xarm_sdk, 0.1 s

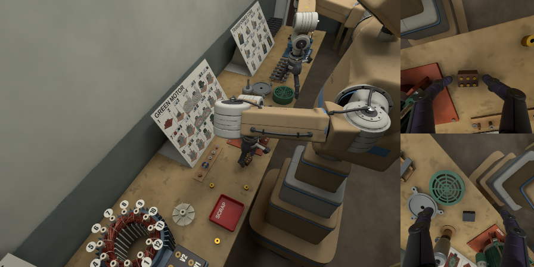R 254 -204 134, 0 -1 -100, -69 72 -1, 126, tips 0 -75 146, 0 74 147. L 299 194 23, 0 0 -100, 20 98 0, 58, tips 0 38 146, 0 -37 147. Base. Camera 145 753 862, 37 -54 -76, -88 -48 -9
right.set_servo_cartesian([254.4, -204.1, 133.8, -179.7, -0.2, -136.0])
right.set_gripper_position(850)
right.move_thumb(0.0, -74.9, 146.3)
right.move_index(0.0, 74.0, 146.6)
left.set_servo_cartesian([299.0, 194.0, 22.6, -179.9, -0.1, 168.4])
left.set_gripper_position(389)
left.move_thumb(0.0, 37.6, 145.8)
left.move_index(0.0, -36.7, 146.7)
base.move(0.0, 0.0, 0.0)

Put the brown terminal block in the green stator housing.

right.set_servo_cartesian([254.6, -204.2, 133.7, -179.7, -0.1, -136.0])
left.set_gripper_position(344)
left.move_thumb(0.0, 32.6, 145.8)
left.move_index(0.0, -31.7, 146.7)
base.move(0.1, 0.1, 0.0)
